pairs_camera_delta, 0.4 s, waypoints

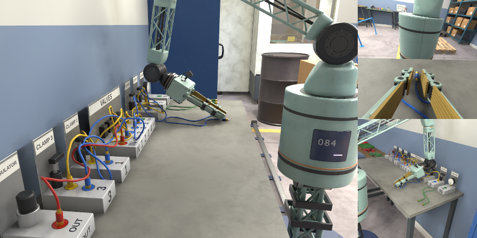R 176 -24 1248, 83 55 -11, -31 30 -90, 25. Camera 1249, -1 -95 -31

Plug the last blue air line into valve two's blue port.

position x=+0 y=+5 z=+2 rotation rx=+0.2 ry=-0.2 rz=+0.5
